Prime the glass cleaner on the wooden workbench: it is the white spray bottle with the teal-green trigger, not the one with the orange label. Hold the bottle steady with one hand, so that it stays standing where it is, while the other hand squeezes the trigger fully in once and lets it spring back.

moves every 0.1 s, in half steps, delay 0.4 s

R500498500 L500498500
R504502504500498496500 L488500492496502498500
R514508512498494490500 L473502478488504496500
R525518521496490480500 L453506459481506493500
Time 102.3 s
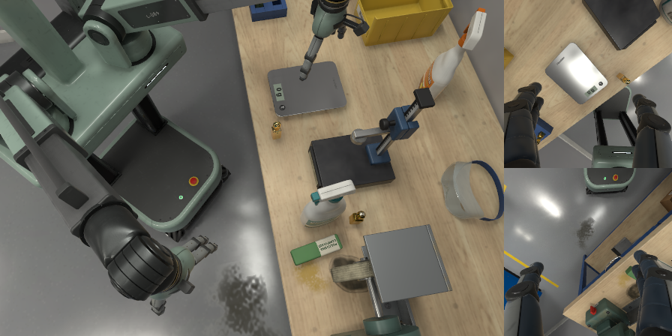C570 R465668261500600500558500582126t500425646i512574647m488574647e447616276 L537664387500600500442500418126t500575645i512426647m488426647e515614393

R533528528494484472500 L444508443473508491500
R542534532493482465500 L442512433468510488500
R548540533492478462500 L445514426462514486500
R552540535492478458500 L455514424461514485500
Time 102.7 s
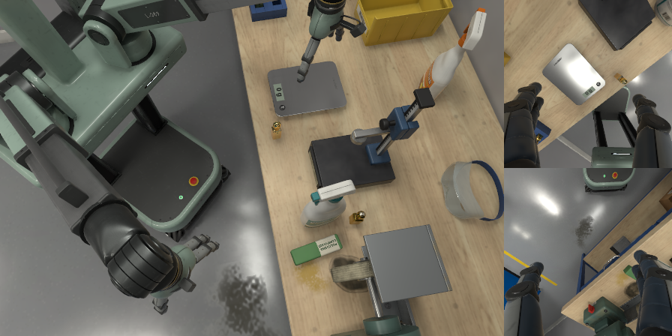C570 R467668262503600499556499583126t500425646i512574647m488574647e447616277 L535665385502600497441498419126t500575645i512426647m488426647e514614393

R553540537492476458500 L462514423459516484500
R554540540492478458500 L473514424460516482500
R554540540492478458500 L481512426458516481500t500499500i500501500m500501500
R553540542490478457500 L487510427459516480500t500497501i500502501m500502501
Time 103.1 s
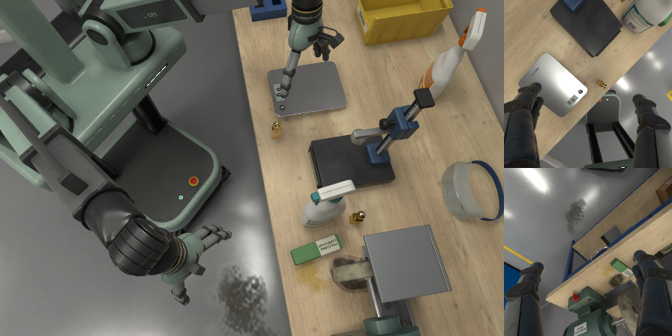C570 R476675268525597496545492589126t500425646i512574647m488574647e442625285 L525667371509597475435487425126t500575645i512426647m488426647e499619394

R553538542491478455500 L490510426457514479500t500492503i500506502m500506502
R554538545490478457500 L492508427457514479500t500498501i500502501m500502501
R553536546490478457500t500501500i500499500m500499500 L492508427457514479500t500490503i500508502m500508502
R552534548490480457500t500503501i500498501m500498501 L492506427459514480500t500499498i500502499m500502499
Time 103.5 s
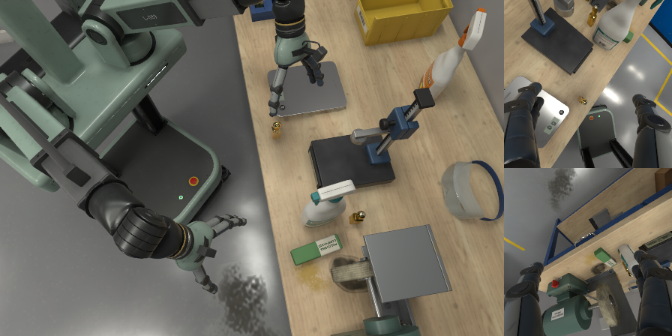C570 R485682274548588497530487595126t500425646i512574647m488574647e437635291 L522670358515587453426478436126t500574646i512427647m488427647e491627395

R551534550490480457500t500507503i500495502m500495502 L492506427459514480500t500500498
R553534551490482457500t500503501i500498501m500498501 L494504426456512480500t500502497i500500498m500500498
R555534552488482456500t500510503i500492502m500492502 L498504428456510480500t500498499i500502499m500502499
R555534552489484459500t500500498i500498499m500498499 L505502431457510479500i500503499m500503499
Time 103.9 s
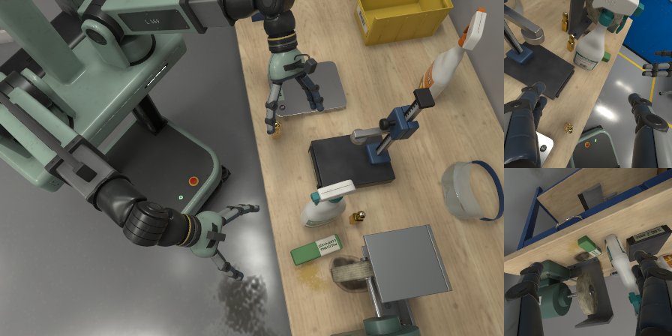C570 R495688282568573499514488598126t500426646i512573647m488573647e434648297 L520671345520571432419473448116t500566648i512433649m488433649e487636395

R552532553488486461500t500500498 L514500436461508479500t500495500i500504500m500504500
R549530549491488464500t500498497i500501498m500501498 L526500444465506480500t500495501i500503501m500503501
R543526544491490469500t500499499i500501499m500501499 L537500452469504482500t500487502i500510502m500510502
R536522536492492476500t500508502i500494501m500494501 L543500463474502485500t500499500i500503500m500503500
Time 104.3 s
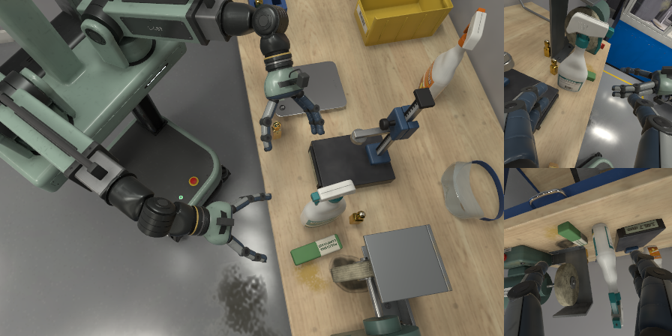C570 R504693291584555503501492600116t500434648i512567649m488567649e433661303 L520671333521550416412472461114t500566646i512435647m488435647e485647393

R527516527494494481500t500501500i500501500m500501500 L542500474481500488500t500493501i500507501m500507501
R517512520t500507501i500496501m500496501 L532498485488498492500t500503499i500499499m500499499
Rt500497499i500502499m500502499 Lt500505499i500496499m500496499
R503502504499500497500t500503500i500497500m500497500
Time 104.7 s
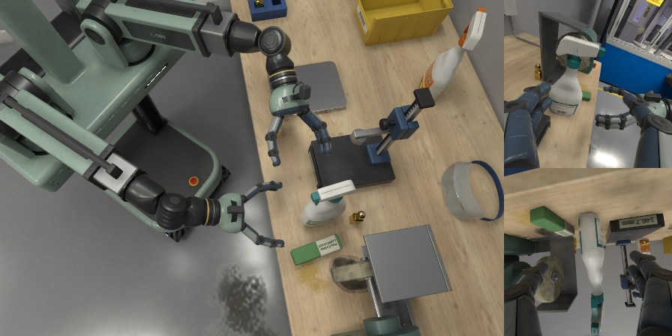C570 R512697298592539506494498600117t500433646i512567647m488567647e435672307 L525671324523531408408475469098t500557647i512442648m488442648e489655390

Rt500508501i500493501m500493501 L501498498498500499500t500504499
Rt500497499i500501499m500501499
Rt500495499
hold
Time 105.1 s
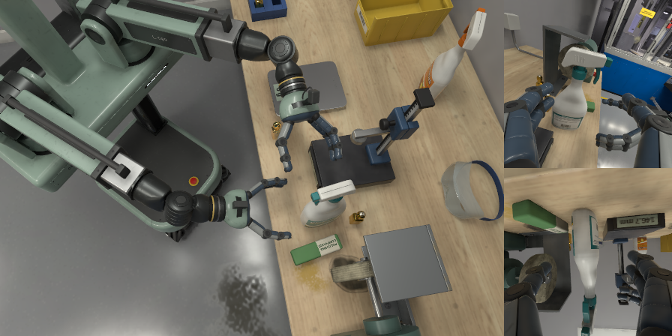C570 R515699301594534507493500600113t500435646i512565647m488565647e436676309 L529671322524526406408476470105t500562646i512440647m488440647e492658389

hold
hold
R500496500
hold
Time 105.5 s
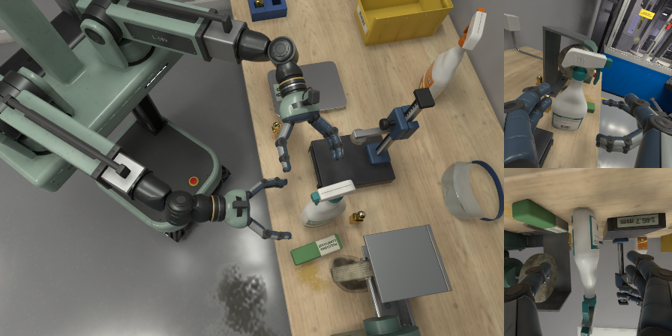C570 R515699301594534507493500600115t500434646i512565647m488565647e436676309 L529671321524525406408476470107t500563646i512438647m488438647e492658388

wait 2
R503500499t500501500i500498500m500498500 Lt500499500i500501500m500501500
R519504503t500503501i500498501m500498501 L505500489
R542512505500502500500t500509502i500494502m500494502 L512504477500502500500t500496500i500504500m500504500
R570522508t500504500i500495500m500495500 L520510461t500493501i500504501m500504501
R589530509t500508499i500491499m500491499 L523514449t500496500i500504500m500504500
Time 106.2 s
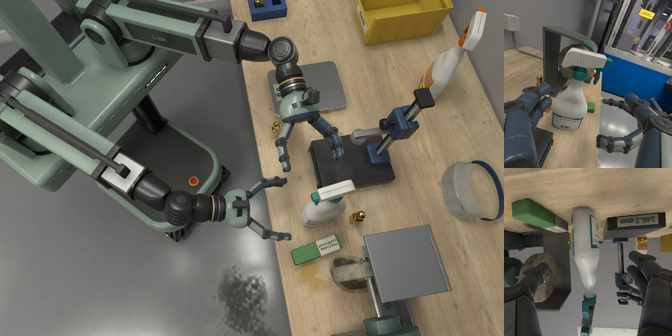C570 R515699301594534507493500600116t500433646i512566646m488566646e436676309 L529671321524525406408476470107t500563646i512438647m488438647e492658388

R594532509500502500500t500502500i500498500m500498500 L523516440500502500500t500498500i500504500m500504500
R588532508t500500499i500498499m500498499 L520516436t500494499
R572526504t500507500i500496500m500496500 L517516439t500499500i500504500m500504500
R555518503t500509499i500490499m500490499 L513514446t500493500i500504500m500504500
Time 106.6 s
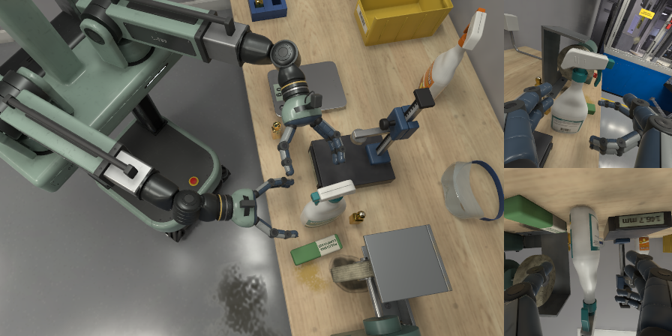C570 R522701302594534506493500600104t500439647i512560647m488560647e445678309 L531672318523525406407476471099t500558646i512442647m488442647e495659384

R531510500t500510500i500488500m500488500 L509510460t500499500i500504500m500504500
Rt500508500i500488500m500488500 L506506470t500498500i500504500m500504500
Ri500488500m500488500 L504504484t500499500i500504500m500504500
Rt500505500i500495500m500495500 Lt500498500i500504500m500504500
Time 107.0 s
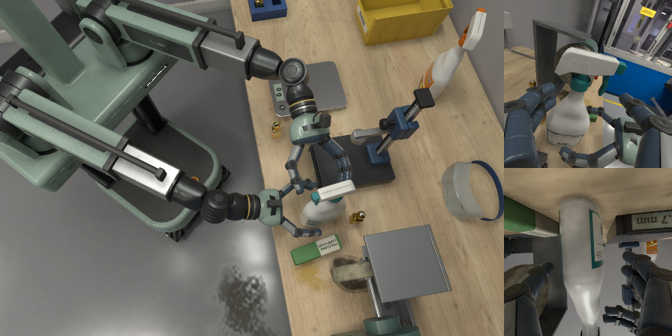C570 R535706303594534506494500600097t500442646i512556647m488556647e455682309 L535674308523525406407476471092t500554646i512445647m488445647e499661377

Rt500505499i500495500m500495500 Lt500497500
Rt500507499i500492500m500492500 Lt500497500
R500498500t500508500i500489500m500489500 Lt500496500i500504500m500504500
Rt500512500i500495500m500495500 Lt500498500i500501500m500501500
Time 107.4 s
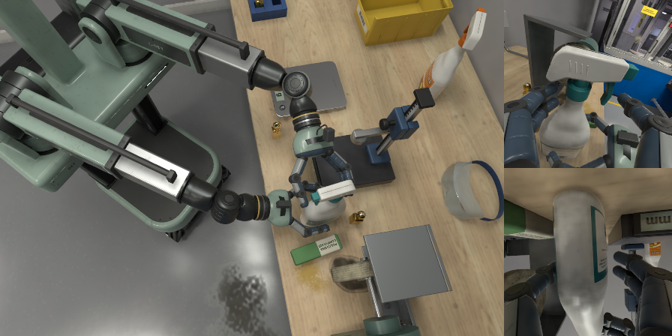C570 R539707303594534506494500600071t500453646i512541646m488541646e459683309 L536676302523525406407476471084t500552646i512451647m488451647e500662372

Rt500510500i500495500m500499500 Lt500495500i500505500m500505500
Rt500506499i500496499m500495499 Lt500501500i500499500m500499500
Rt500514497i500487497m500485497 Lt500501500
Rt500524494i500479495m500477495 L500498500
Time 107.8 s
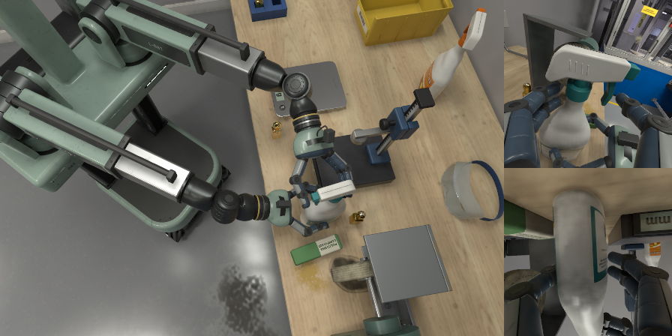C570 R539707303594534506494500600056t500461645i512533647m488534647e459683309 L536676302523525406407476471077t500548646i512454647m488454647e500662372

Rt500525493i500479495m500478495
Rt500527492i500478494m500477494
hold
hold
L502498501500498500500t500495500i500505500m500505500
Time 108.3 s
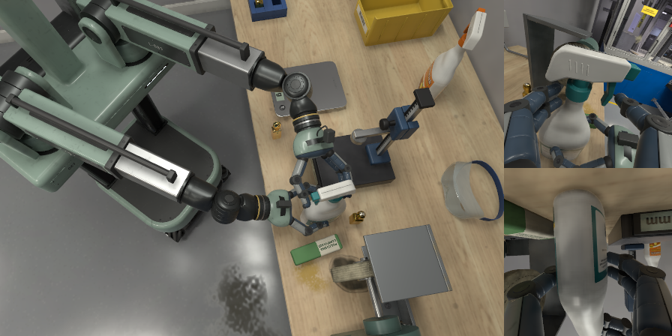C570 R539707303594534506494500600052t500464645i512532646m488533646e459683309 L536676302523525406407476471077t500548646i512453647m488453647e501662372

L504500500t500489500i500511500m500511500
L508502502t500489500i500512500m500512500
L508502502t500489500i500512500m500512500
L507502504t500499500i500500499m500500499
L507504504t500489498i500504499m500506499
L507504504t500478495i500511497m500513497
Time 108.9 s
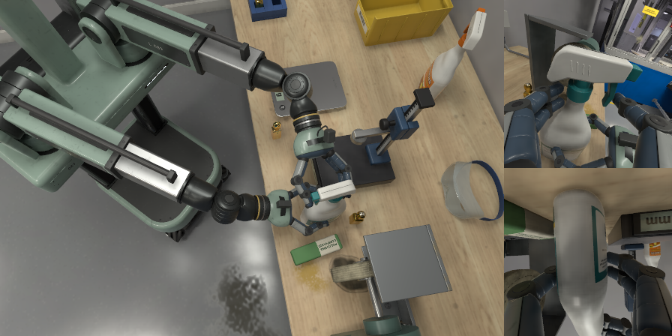C570 R539707303594534506494500600052t500464645i512532646m488533646e459683309 L537676302523525406407476471062t500541646i512462647m488460647e501662372

Lt500470492i500518496m500519496
L504502502t500475494i500515497m500518497
Lt500475493i500518496m500523495
Li500518496m500524495
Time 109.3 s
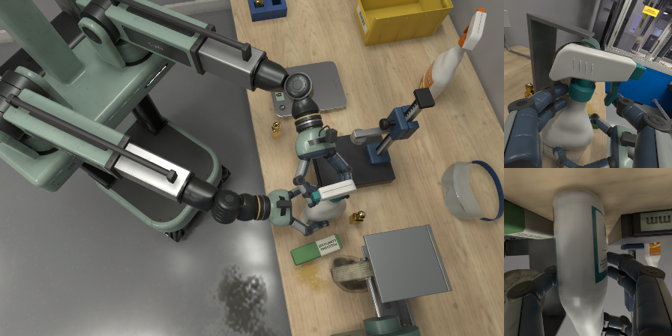C570 R540707303594534506494500600052t500464645i512532646m488533646e459683309 L538677303523525406407476471055t500538645i512468646m488463646e502663372

Lt500477493
hold
Lt500476492m500522495
L497496501t500487497i500508498m500511498
L494494499t500501500i500499500m500500501
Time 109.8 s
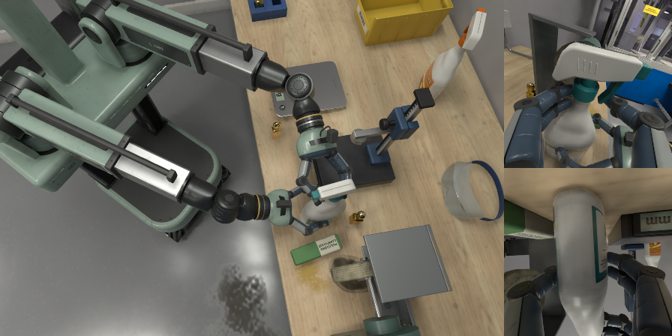C570 R539707303594534505494500600052t500464645i512532646m488533646e459683309 L538677303524525406407477470042t500530645i512474646m488469646e502663372

L490492497t500502500i500498500m500498500
L490490497t500504500i500496500m500496500
L491488504t500498499i500501499m500501499
L491488513t500498499i500502499m500501499
Rt500514497i500489498m500488498 L488482538t500511500i500486500m500489500
Rt500499500i500499500m500499500 L480474571t500523499i500472499m500476499
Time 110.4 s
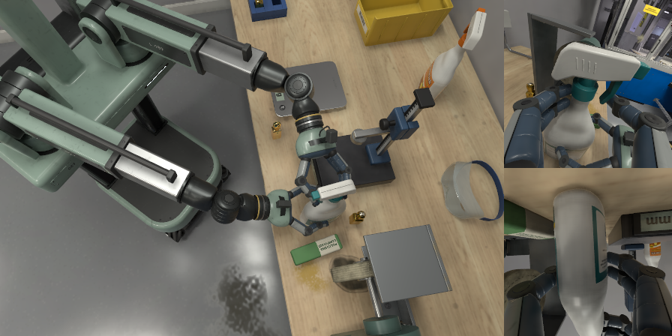C570 R539707303594534505494500600052t500464645i512532646m488533646e459683309 L538677303524525406407477470054t500537645i512468646m488463647e501663372

Rt500498500i500502500m500502500 L475470599t500515500i500482500m500486500
Rt500496500i500504500m500504500 L471470613t500517499i500483499m500485499
R496496500t500499500i500502500m500502500 L473470609t500507500i500494500m500495500
R487492500t500498500i500503500m500503500 L475474595
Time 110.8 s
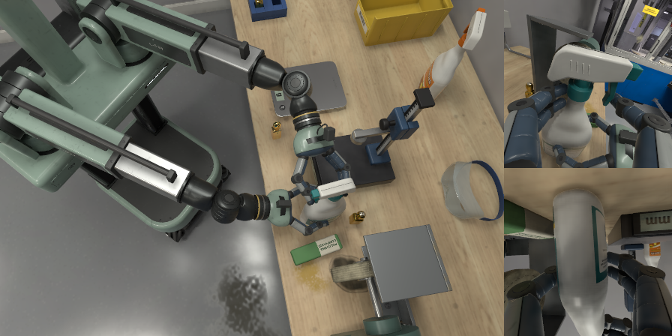C570 R539707303594534505494500600052t500463645i512532646m488533647e459683309 L536675306524525406407477470068t500544645i512460647m488456647e499661377

R461484498t500489500i500513500m500512500 L481480569
R428474496t500477500i500525500m500524500 L489488539
R400464495t500490500i500512500m500511500
R385458494t500485500i500516500m500515500
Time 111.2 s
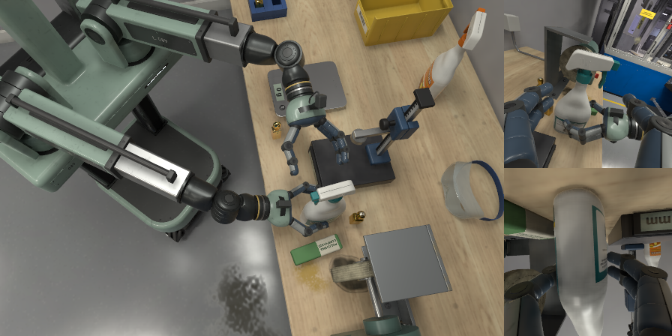C570 R539707303594534506494500600059t500460645i512535646m488536647e458683309 L532670324524525406408476470106t500562645i512440646m488439646e493657392

R389458494t500494500i500507500m500506500 L498498499
R402464494t500482500i500518500m500518500
R431474495i500516499m500516499
R462484497
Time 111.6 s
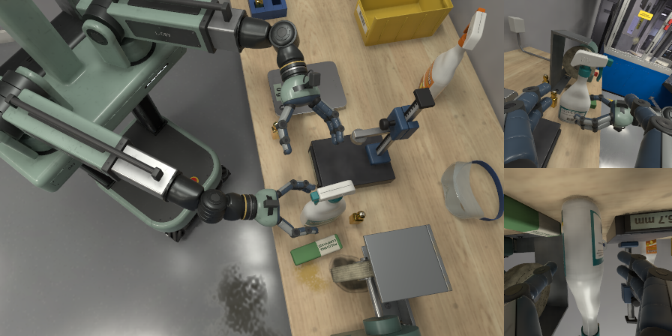C570 R527703302594534505494500600092t500444646i512553647m488553647e445679310 L530668331524525406407476470107t500563645i512439647m488439647e492656396

R485492499t500495499
Rt500498500
hold
hold
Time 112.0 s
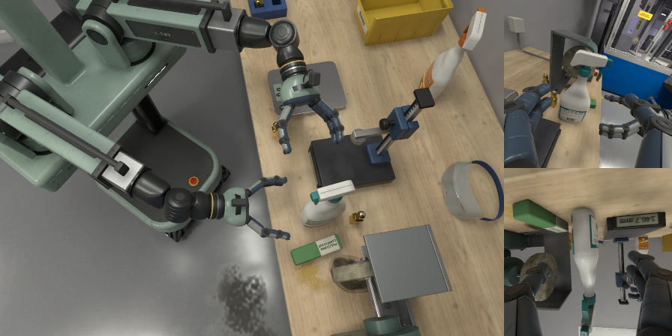C570 R512698301594534505494500600126t500427646i512571647m488571647e432675310 L530668331524525406407476470107t500563645i512439647m488439647e492656396

Rt500501500
hold
hold
hold
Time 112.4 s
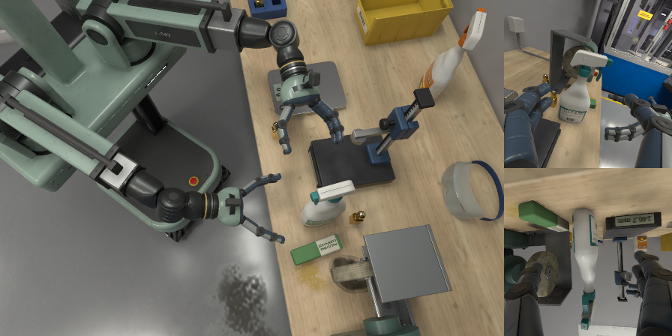C570 R511697301594534505494500600126t500424645i512574646m488573646e432675310 L530668330524525406407476470107t500563645i512439647m488439647e492656396

hold
hold
hold
hold
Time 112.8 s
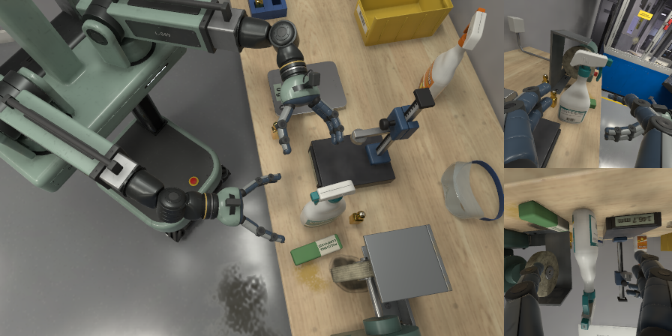C570 R511697301594534506494500600126t500425645i512574646m488573646e432675310 L530668330524525406407476470107t500563645i512439647m488439647e492656396

hold
hold
hold
hold
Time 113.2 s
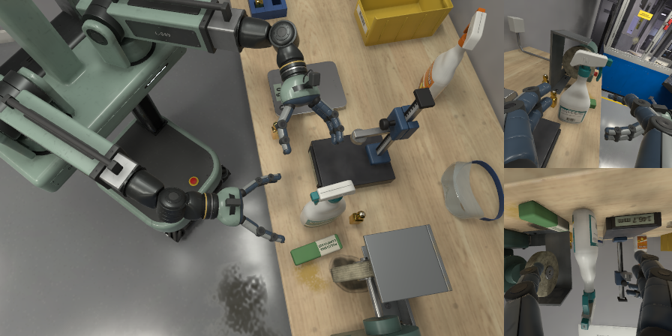C570 R511697301594534506494500600126t500425645i512574646m488573646e432675310 L530668330524525406407476470107t500563645i512439647m488439647e492656396

done
